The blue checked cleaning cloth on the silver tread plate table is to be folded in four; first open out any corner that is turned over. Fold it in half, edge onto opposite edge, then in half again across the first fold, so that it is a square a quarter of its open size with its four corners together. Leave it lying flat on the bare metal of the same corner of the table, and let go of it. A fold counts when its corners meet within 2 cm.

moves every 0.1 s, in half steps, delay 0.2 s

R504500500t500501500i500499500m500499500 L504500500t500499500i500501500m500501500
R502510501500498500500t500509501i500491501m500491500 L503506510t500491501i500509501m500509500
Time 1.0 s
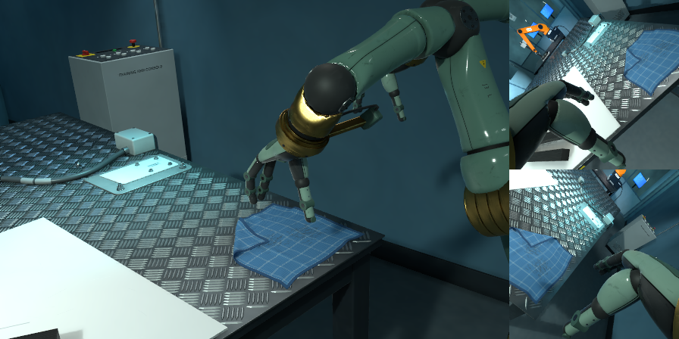C522 R551572486500600500433500574081t513490603i518589604m503590605e621531487 L503581411500600500567500426081t513510603i518411604m503411605e560527421

R497524501500496500500t500511501i500487501m500488500 L500518528t500489501i500513501m500512500
R494534504500496500500t500514501i500487501m500488500 L501526541t500486501i500513501m500512500
R493538506500496500500t500512500i500488500m500488500 L501530546t500488500i500512500m500512500
R494540504499494502500t500512500i500489500m500488500 L500530548500502500500t500488500i500511500m500512500
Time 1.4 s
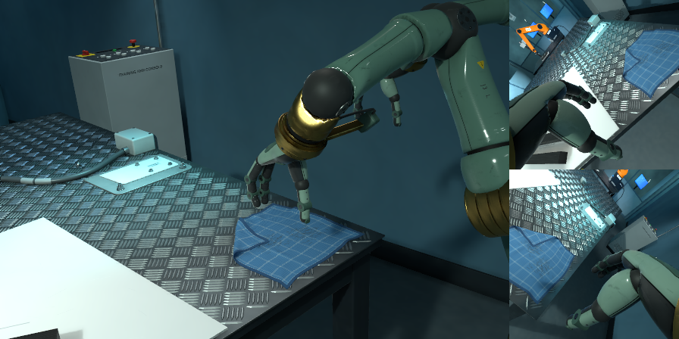C522 R551576486501600500431500573067t513499604i518578605m503580605e621532488 L502583415500600500567500426067t513501605i518422605m504420605e560528423

R494542504499494502500t500512500i500490500m500488500 L500532548t500488500i500510500m500512500
R491544505500494500500t500507500 L500532548t500493500e504508512
R490546504500494500500t501511499i500493499m500497499 L501534550t501489499i500507499m500503499e506498500
R490548504500494500500t500502500i500496500m500496500 L502536555501502503500t500498500i500504500m500504500e503498497
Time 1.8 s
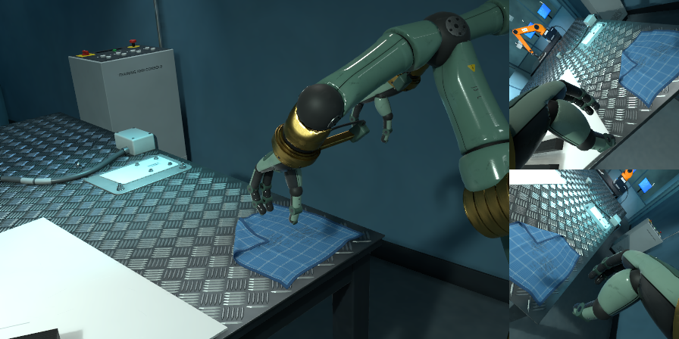C522 R548585488500600500428500570039t513513605i518565606m503566605e619534490 L502591426501600499567499426039t513487605i518435606m504435605e561532429

R489550506499492502500t500501500i500498500m500498500 L503538557t500499500i500502500m500502500e498500499
R486552509499492502500t501514497i500489498m500494499 L504540560t501486497i500511498m500506499e493502501
R484554509500492500500t500501500i500499500m500499500 L505542562t500499500i500501500m500501500e487504501
R483558510502492501500t500511497i500493498m500496499 L504544564502502501500t500489497i500507498m500504499e480506501
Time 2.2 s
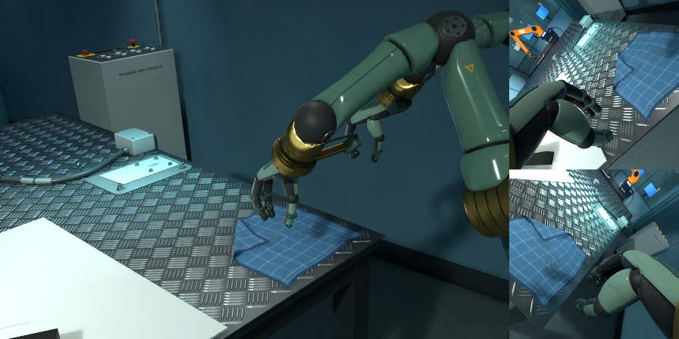C522 R545596489500600499425500566030t513518604i518560605m503561605e615538492 L501599438500600499566500425030t513482604i518440605m504439605e562531429

R481560510501492503500t499494501i500505501m500500501 L506544567t499506501i500495501m500499501e475510503
R486546507499494502500 L506534550e479510504
R497520503 L504514521
hold
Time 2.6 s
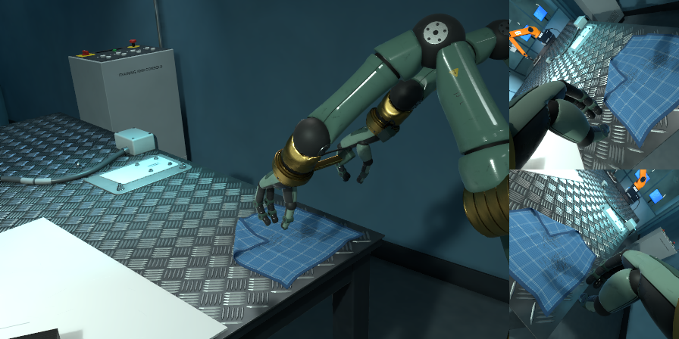C522 R540608491500600500421500561021t513524603i518556605m503559605e610544494 L502609452500600500565500424021t513476603i518444605m504441605e559532429

hold
hold
hold
hold
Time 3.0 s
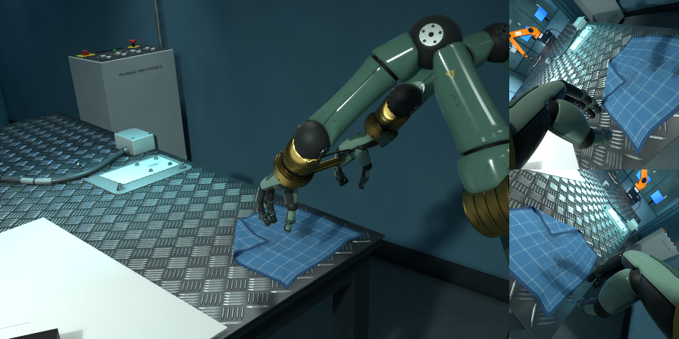C522 R540609491500600500421500561027t512519604i518559606m503559606e609546495 L502609453500600500565500424028t513481604i518441606m504440605e558533429

R504500501
hold
hold
R504500500
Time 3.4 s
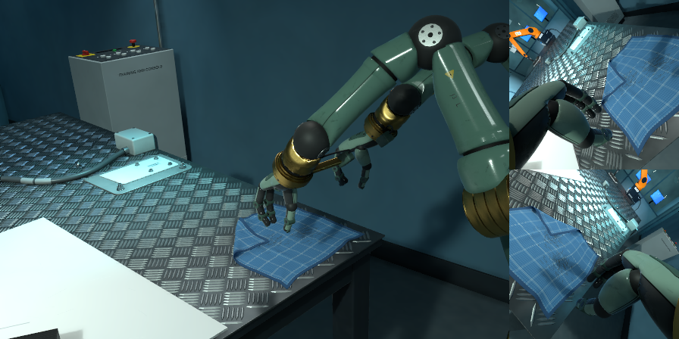C522 R540609492500600500421500561027t512519604i518559606m503559606e609546495 L502610453500600500565500424028t513481604i518441606m504440605e558533429

R504506500 L504506500
R503520499e496522500 L503520499e494522504
R503536499e496540500 L503536499e495540502
R502546501e496550500 L503548499e493548501
R504548500e495550502 L504550500e492548503
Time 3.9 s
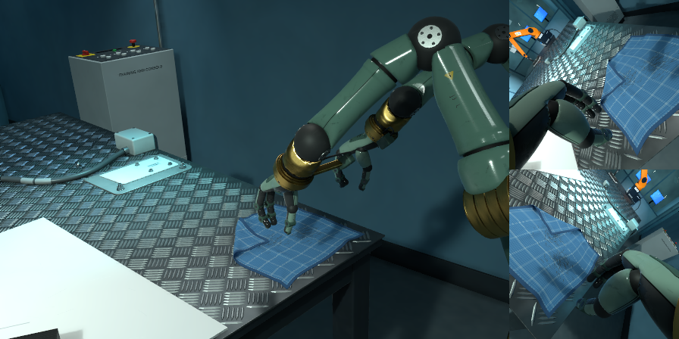C522 R540612492500600500421500561027t512519604i518559606m503559606e609547495 L502611453500600500565500424028t513481604i518441606m504440605e558534430

R504546500e496548500 L504546500e494546504
R504542500e496546500 L503542499e494546504
R503534499e497544501 L503534499e499544504
R503520499e500534500 L503520499e504534501
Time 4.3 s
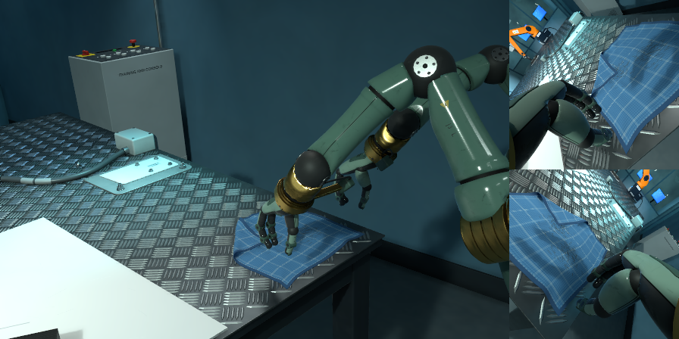C522 R540622492500600500421500561027t512519604i518559606m503559606e609557495 L502622453500600500565500424028t513481604i518441606m504440605e557544430

hold
L504498500
hold
hold
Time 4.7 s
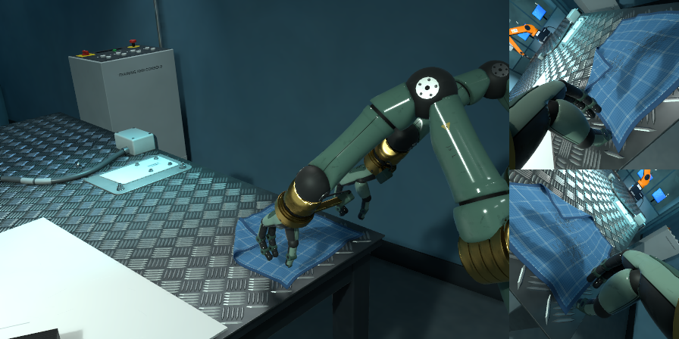C522 R540627492500600500421500561027t512519604i518559606m503559606e609563495 L502627453500600500565500424028t513481604i518441606m504440605e558550429

R502504501 L502504501
R499516502 L500518500e477504497
R497530501 L497530501e465506490
R497534501 L497534501498502499500e467512497
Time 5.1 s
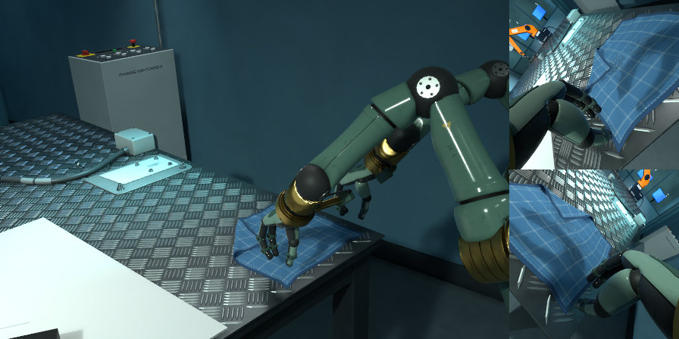C522 R540627492500600500421500561027t512519604i518559606m503559606e609563495 L502627453500600500565500424028t513481604i518441606m504440605e558550429

R500532500 L500532500
R502526501 L503526499500500500500
R504520500 L504518500
R504510500 L504510500
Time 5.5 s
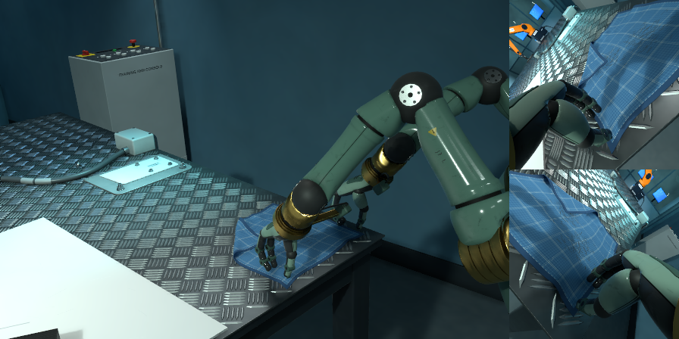C522 R539634492500600500421500561027t512519604i518559606m503559606e606566495 L501634453500600499565499424028t513481604i518441606m504440605e552552429

R503504497501500498500
Rm500501500
hold
R502504501t500504500i500495500m500496500 Lt500496500i500505500m500504500
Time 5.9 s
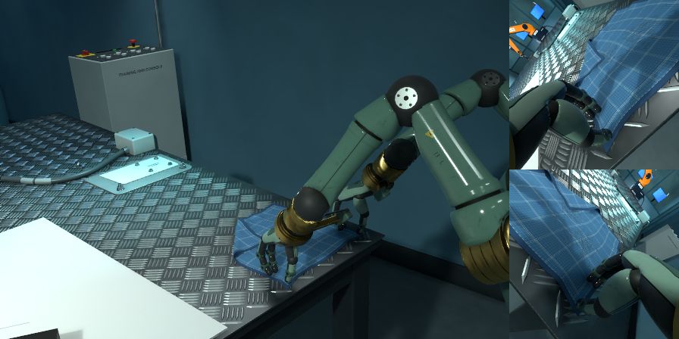C522 R539636492500600500421500561027t512519604i518559606m503559605e605567495 L501636453500600500565500424028t513481604i518441605m504440605e551553429

R502506501t500505500i500494500 Lt500495500m500505500
Ri500494500m500495500 Li500506500
Rt500504500i500494500m500495500 L503508499t500496500i500506500m500505500
Rt500504500i500494500m500495500 Lt500496500i500506500m500504500
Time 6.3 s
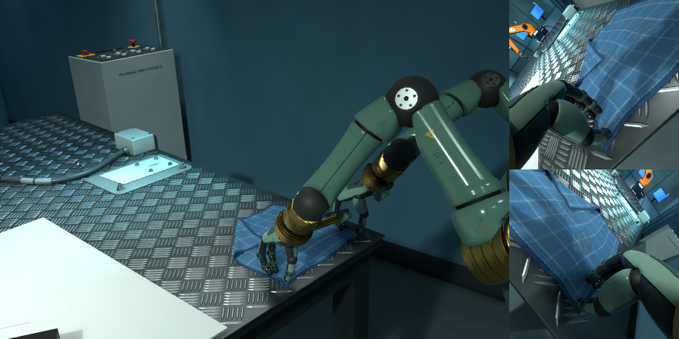C522 R539636492500600500421500561020t512523604i518555606m504556605e605567495 L501636453500600500565500424021t512478604i518445605m504444605e551553430

Ri500494500m500495500 Li500506500m500504500
Rt500504500i500494500m500495500 Lt501496500i500506500m500504500
Rt500504500i500494500m500495500 Lt501496500i500506500m500504500
R501506498500500500500t500504500i500494499m500495500 Lt500496500i500506500m500504500
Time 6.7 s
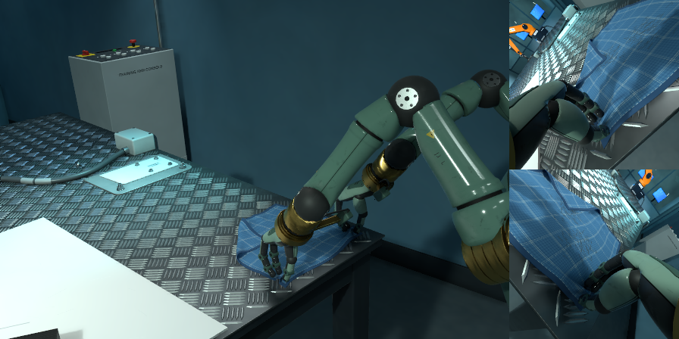C522 R540636492500600500421500561011t512526604i518549606m504550605e605567495 L501636453500600500565500424012t512474604i518451605m504449605e551553430

Rt500504500i500494499m500495500 Lt500496500i500506499m500504500
Rt500505500i500495499m500495500 Lt500496500i500506498m500504500
R500506500m500495500 Lt500495500m500504500
Rt501501500m500495500 Lt500501500m500505500
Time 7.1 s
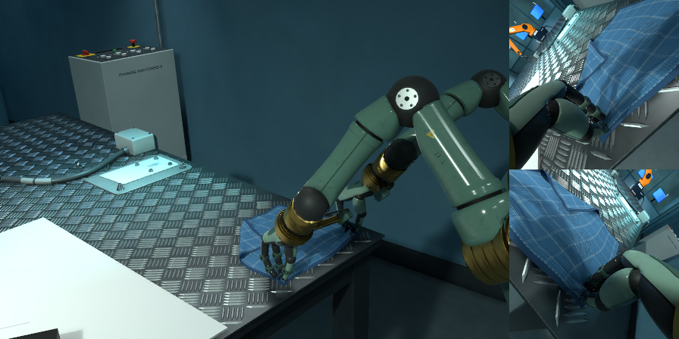C522 R540636492500600500421500561001t512530604i518543606m504544605e605567495 L501636453500600500565500424003t512471604i518457606m504454605e551553430

Rt501506498i499495498m500498499 Lm500505500
Rt501510497i499493497m500498498 Lm500506500
L501508498t501495499i499500500m500500499
Lt501490498i499502499m500500499
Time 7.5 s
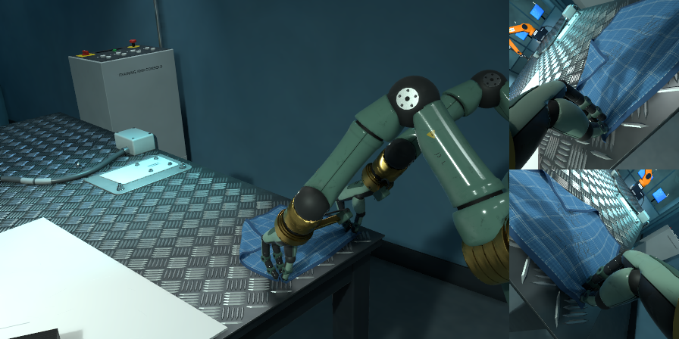C522 R539636492500600500421500561000t512529605i518542605m503541606e605567495 L501636454500600500565500424000t512471605i518459605m504458606e551553430

Li499503499m500500499
hold
hold
R500504500 L498506499t501491497m500502499
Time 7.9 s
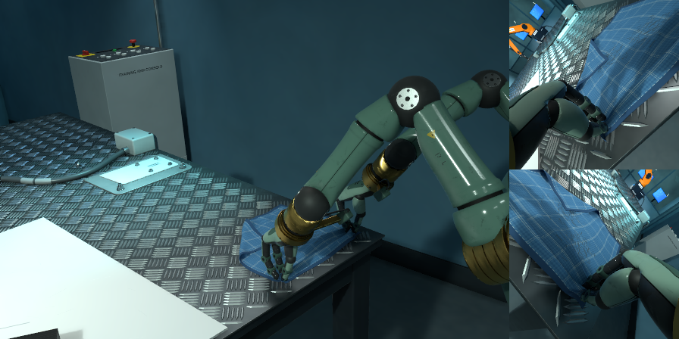C522 R540636492500600500421500561000t512531605i518542605m503542605e605567495 L501636453500600500565500424000t512470605i517458605m503458605e551553430

R500494500 L498496499i500505498
R500480500 L501482498
R503466499 L503466497t501492498
R508458497 L506458496
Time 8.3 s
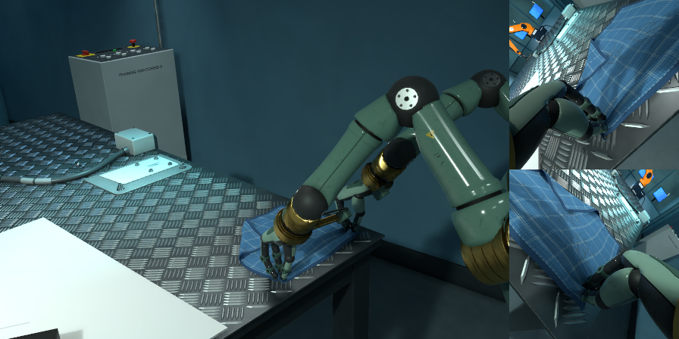C522 R539634493500600500421500561000t512531605i518542605m503542605e606566495 L501634454501600499565499424000t512469604i518458605m503458605e552552429

R509470495 L506470496
hold
L502500501
hold
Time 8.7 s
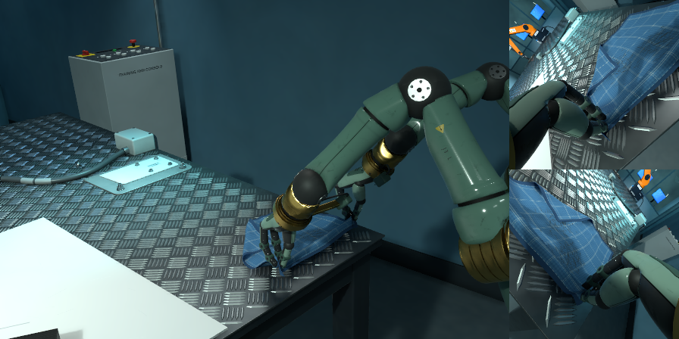C522 R540628492500600500421500561000t512531605i518542605m503542605e608563494 L501628453500600500565500424000t512469605i518457606m503458605e555549427

hold
hold
L507498499
hold
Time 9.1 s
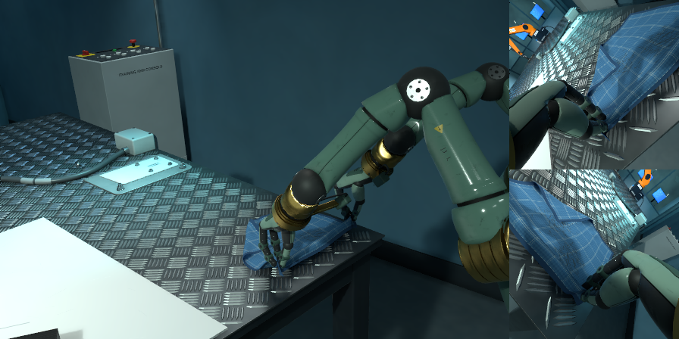C522 R539628492500600500421500561000t512531605i518542605m503542605e608564494 L501629453501600500565499424000t512469605i518457606m503458605e555549427

R504500500 L504500500
hold
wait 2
R505474493501492503500 L505474493501504503500
R506448485502484505500 L506448490503510503500
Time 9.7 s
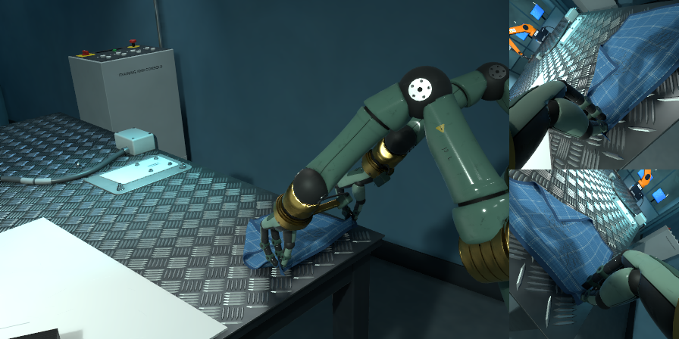C522 R539628492500600500421500561000t512531605i518542605m503542605e608563494 L501628453500600500565499424000t512469605i518457606m503458605e555549427

R511432478504478506500 L510430485505514504500
R512424477505476509500 L510424480505514504500
R513418473504472510500 L510418476506516502500
R515414469504470510500 L511414472506518502500
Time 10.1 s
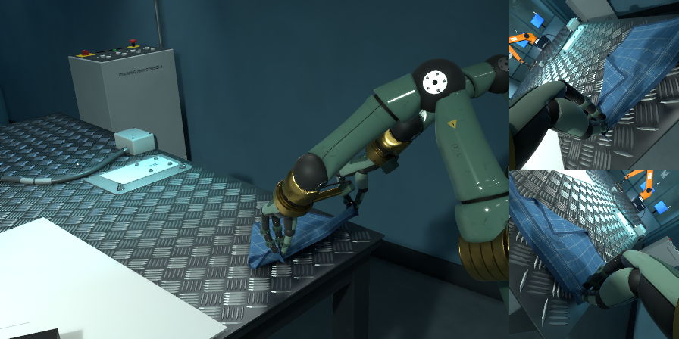C522 R540619489497600502415497553000t512531605i518542605m503542605e612559495 L502619452498600502560503420000t513469605i518457606m503458605e560546423

R517414468504468510500 L515414469507518505500
R520416465504468512500 L515416467507518505500
R521420463504468512500 L516420465507518503500
R521426463502468512500 L518426466507520503500m501503499e508496486
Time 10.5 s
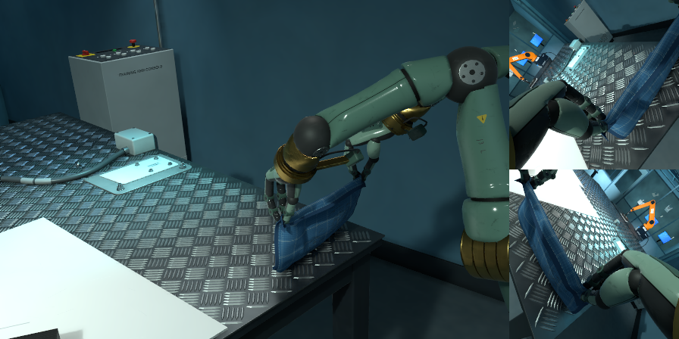C522 R543598482487599504405487529000t512531605i518542605m503541605e624554496 L504598445496600508548509413000t513469605i518457606m503458605e567541414

R523432464500468511500 L519432464507518503500e504500501
R525440465500470511500 L518438466506518502500e499500504
R525460465501476509500 L522458468506514502500e499500504
R524484467500484506500 L523484468504510501500e501502507
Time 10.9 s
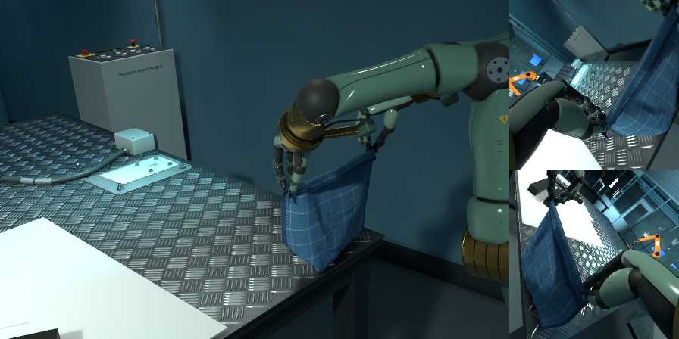C522 R547584475479598502403479508000t512531605i518542605m503541605e628553497 L507584438495599513537514408000t513469605i518457606m504458605e569540412

R520518476 L518518477e498506521
R513546488 L511548489e490512535
R504560500 L503560499e483514536
R498562506 L498562506e479512526
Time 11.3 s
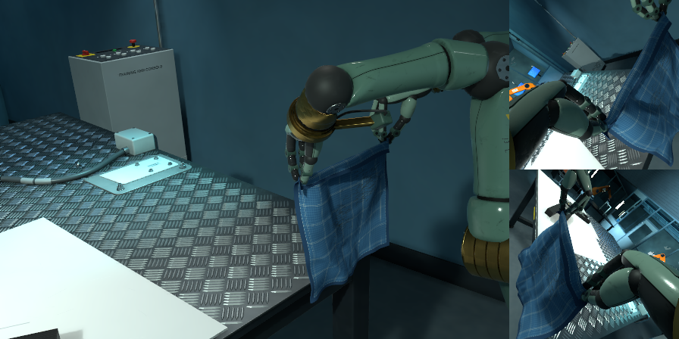C522 R551581468474597500403474496000t512531605i519542605m503541605e632553498 L512581432495598517529517406000t513469605i518457606m504458606e569541416

R491564512 L491562512
R487562516 L484562517
R480562522499500502500 L480562524502498501500
R475560531501502503500 L475560529502496501500
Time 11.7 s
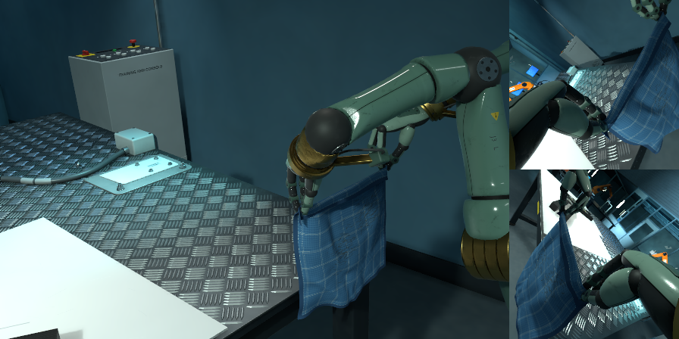C522 R550593469474597499403474496000t512531605i519542605m503541605e631555500 L510593433495599516529517406000t513469605i518457606m504458606e566542419

R470556537500504504500 L471554536504494501500
R466552542499508508500 L466550542506490502500e460518514
R462548545500510511500 L462546545507488503500e461520512
R462544547502510512500 L460544546509488506500
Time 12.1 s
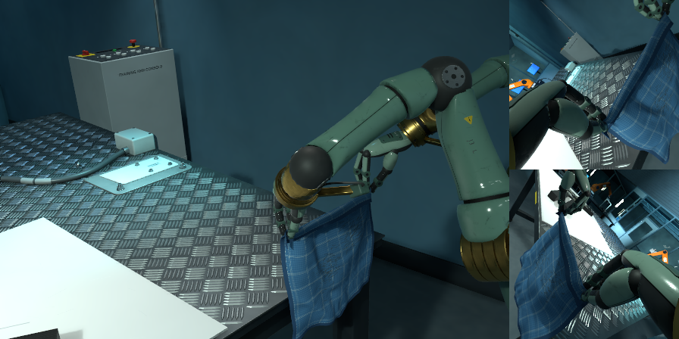C522 R544606476473596499404473498000t512531605i519542605m503541605e626561503 L504607440495598518532519407000t513469605i518457606m504458606e558546423

R458542550502512512500 L458542550509486506500
R457540554502512512500 L456538551509486506500
R457538554502512512500e473556513 L455534553510486506500
R454534555502512512500e472560510 L454534555510486506500
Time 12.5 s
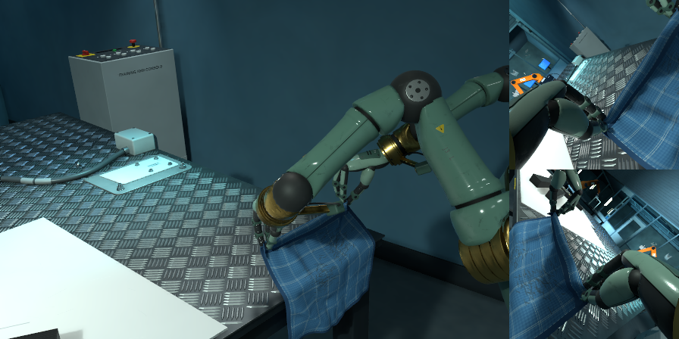C522 R534617486466594502406466505000t512531605i519542605m503541605e620570507 L495617450491597522540524411000t513469605i518457606m504458606e550551426

R454532555501512513500e471556503 L454532555509488506500
R455530553503512514500e471550497 L455528553509488506500
R457526554504512512500e466552493 L455524553509488506500
R458522552502512512500 L458520552507488505500
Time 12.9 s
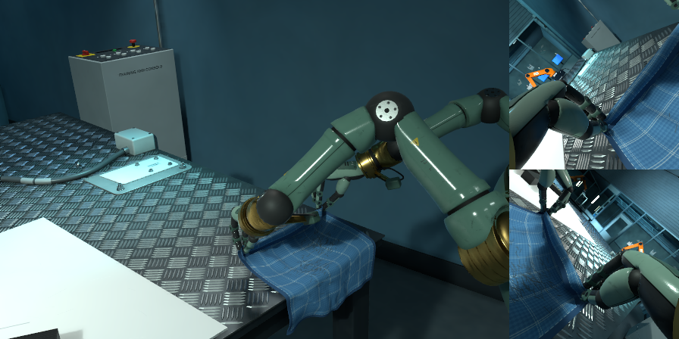C522 R524625498458591505410458512000t512531605i518542605m503541605e615581509 L484625462485595527547531417000t513469605i518457606m504458606e543559431

R459520548502512512500 L460518551506490507500
R462518547504510512500 L461516549508490507500
R465514544504510512500 L462514545507490505500
R466512542503510510500 L466510542507492505500
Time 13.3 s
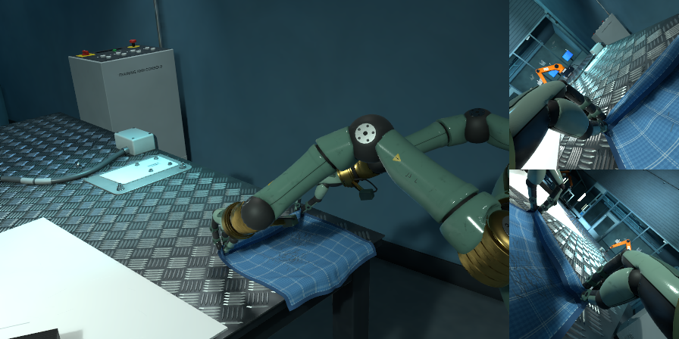C522 R512631510451587511415450519000t512531605i518542605m503541605e606592506 L473631474479593530553536423000t513469605i518457606m504458606e537571435

R469512539501510509500 L469508539507492505500
R473508535503510510500 L473506535505492504500
R486498520 L485502522
L497498507503498503500
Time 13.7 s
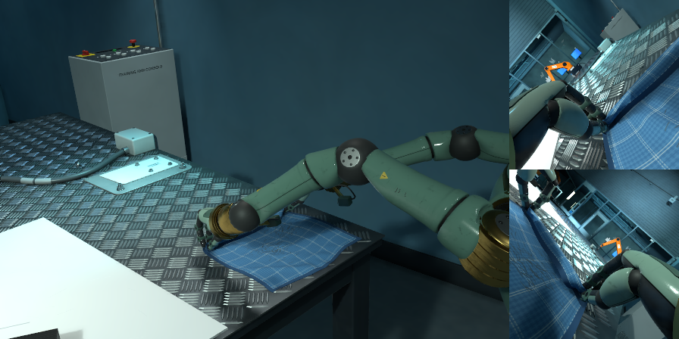C522 R505634519448584515419446523000t512531605i518542605m503541605e600597500 L465634482476592532557540428000t513469605i518457606m504458606e534578436

L504498501
hold
hold
hold
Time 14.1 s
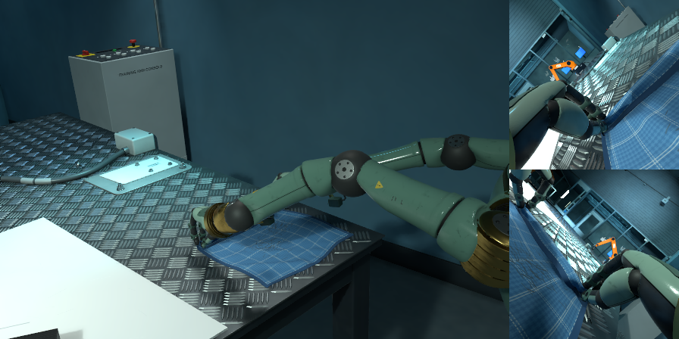C522 R501634522446582517421443525000t512532605i519542605m503542605e596598494 L462634485474591533558542430000t513469605i518457606m504458606e532581436

hold
L508498497
L509498495
hold
hold
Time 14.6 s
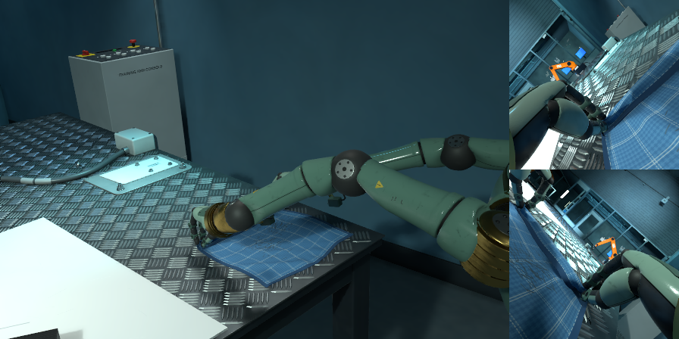C522 R501634522446582517422443525000t512532605i519542605m503542605e595598494 L462634485474591533558542430000t513469605i518457606m504458606e533581436

hold
hold
R515478489499502497500 L512478492498500499500
R522454483498506495500 L519454486494500498500
R529442475497508490500e520444521 L527442481493500495500
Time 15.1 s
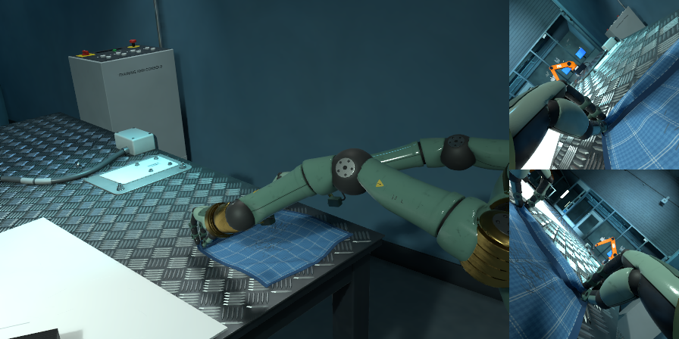C522 R501634522446582517421443525000t512532605i519542605m503542605e595598494 L463634485474591533558542430000t513469605i518457606m504458606e533581436

R534442468494508487500e519434507 L532442474492502493500
R539446462492512482500e514432497 L538446465488502491500
R545452458492516477500e513434490 L542450459487500490500
R547460452488516476500 L546460456486500488500
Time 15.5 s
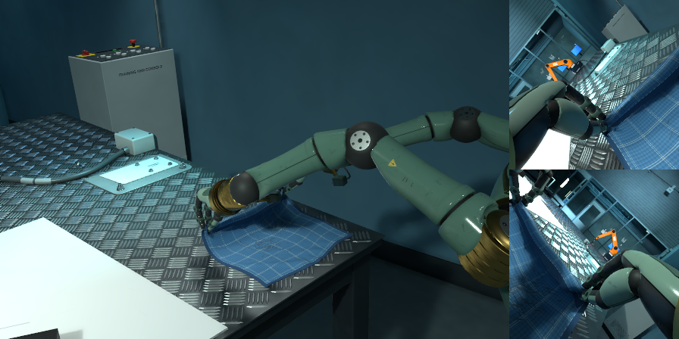C522 R507620516456588518419453533000t512532605i519542605m503542605e601581498 L469620479479594527559534427000t513469605i518457606m504458606e539567435

R550472451486516475500 L548472455484502487500
R550490451486518475500 L549490453484502487500
R547506452484518474500 L549506453484500487500
R545522453484518474500 L548522455484502487500
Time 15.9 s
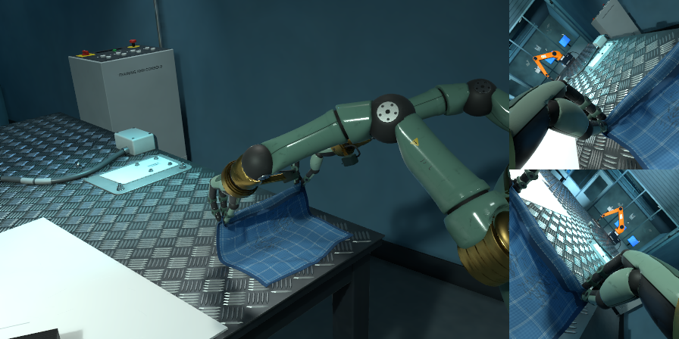C522 R518614506475596515417471547000t512532605i519542605m503542605e604569495 L479614469487598516561521423000t513469605i518458606m504458606e548558434

R544532455484518476500 L546532456484502487500
R540540460484514481500 L542540461486500488500e504498500
R535544467487512484500 L537544467487500490500e498500495
R527544476490510487500 L529544475490502494500
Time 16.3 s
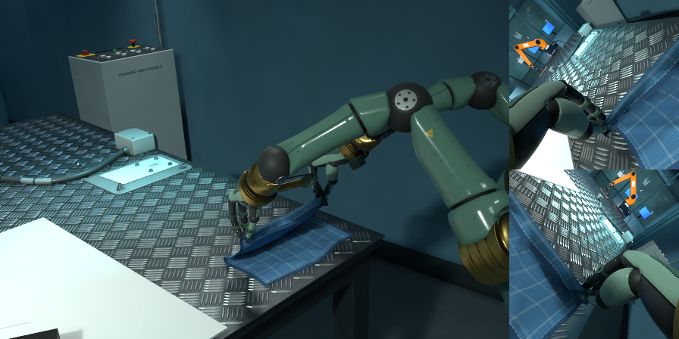C522 R526619497491599506420489559000t512532605i519542605m503542605e604567493 L487619461495600507562508422000t513469605i518458605m504458606e551556434

R520540482493508491500 L520540482493502495500
R513524490 L513526490495500496500
hold
R504500500
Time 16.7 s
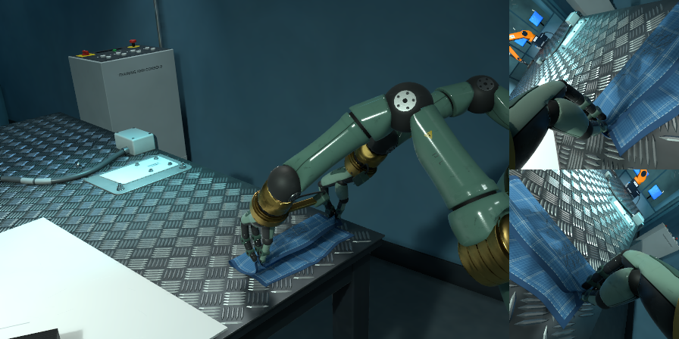C522 R531628492500600500424500565000t512532605i519542605m503542605e602569492 L492628456500600500562500421000t513469605i518458605m504458606e551556433

hold
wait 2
L500500500
L499500502
hold
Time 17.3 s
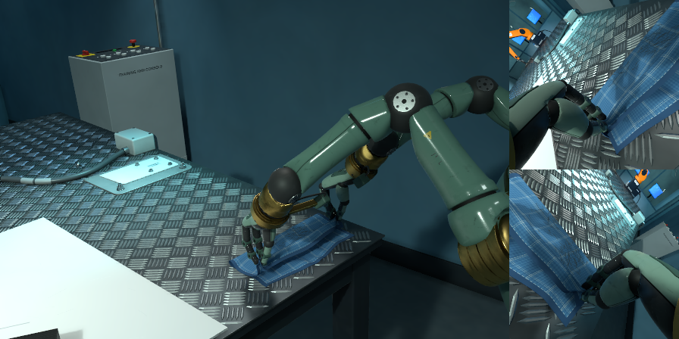C522 R532628492500600500424500565000t512532605i519542605m503542605e602569493 L493628456501600500562499421000t513469605i518458605m504458606e551556433

hold
hold
R505510498 L505510498502502501500
R509520495500502500500 L505520498
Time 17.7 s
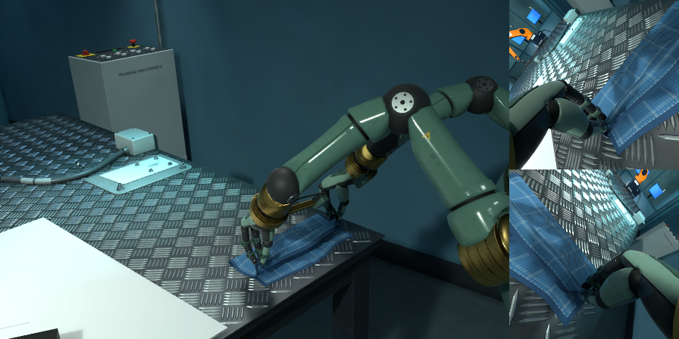C522 R531628492500600500424500565000t512532605i519542605m503542605e602569493 L492628456501600500562499421000t513469605i518458605m504458606e551556433

R509522495 L505522498500502500500
R508518497500502500500 L503518497
Rt501504499i499498499m500501500 Lt501496498i500501499m500499499
Rt501497499i499507500m500509500 L504502500t500503499i500493500m499492499
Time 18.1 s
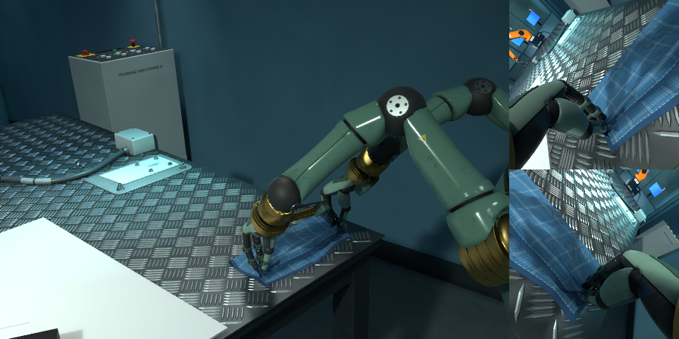C522 R532632492500600500424500565000t512532605i519542605m503542605e602570493 L492632456501600500560500420000t513469605i518458605m504458606e549557433

Rt501492500i499514501m500513500 Lt500508500i500486501m499488500
R503500499t501491500i500513500m500512500 Lt500509500i500487500m500488500
Li500493500m500493501
Ri500502499 Lt500502500m500497500
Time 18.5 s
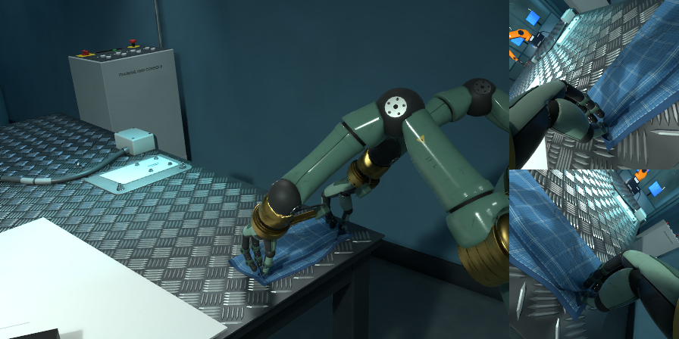C522 R533633491500600500425500566015t513526604i518553606m503553605e601570493 L493633456500600500560500420015t513475604i518446606m503447605e549557433

Rt500499500
hold
hold
R505480493504508506500t500497500i500503500m500502500 L503498499503504503500
R503462486507512509500t500496500i500505500m500504500 L503498497506506507500
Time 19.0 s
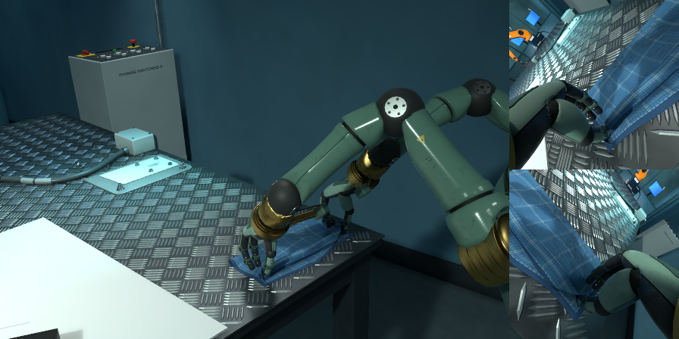C522 R532633491500600500425500566020t513523604i518555605m503556605e601570493 L492633456501600500560500420020t513477604i518444606m503444605e549558433

R491468464509506510500t500495500i500505500m500505500 L505498498509506506500
R478488446508500507500i500504500 L504500500507508505500t500501500i500499500
R477510454508496507500 L503502499505510504500
R482526475506494507500 L503502499505510504500
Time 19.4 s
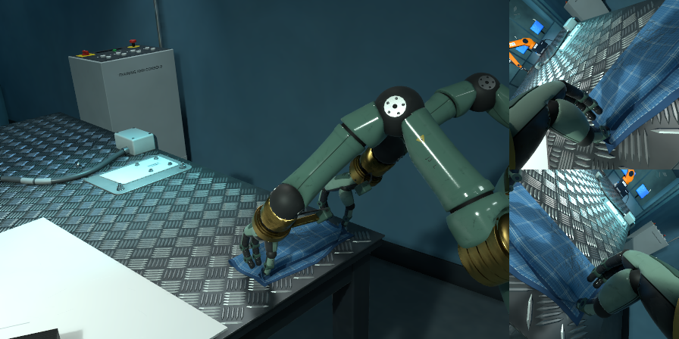C522 R531627486495600506428492569029t512519604i518560605m503560605e601567489 L493633456497600505557506418020t513477604i518444606m503444605e548557432

R485528500 L504502501504510501500
R485522516498498499500 L504504501502514501500
R490518515495500496500 L504508501502514501500
R496518509495500496500 L502512501502510501500
